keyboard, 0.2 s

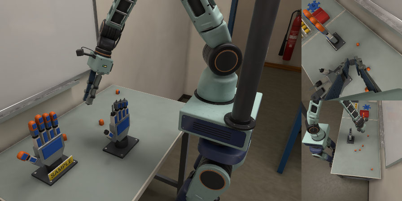R -249 441 821, -35 91 -22, -55 -1 84, 21. Base. Camera 644, 0 48 88, 100 -1 0

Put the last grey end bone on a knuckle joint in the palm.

> d35 r32 s25 q9 x21
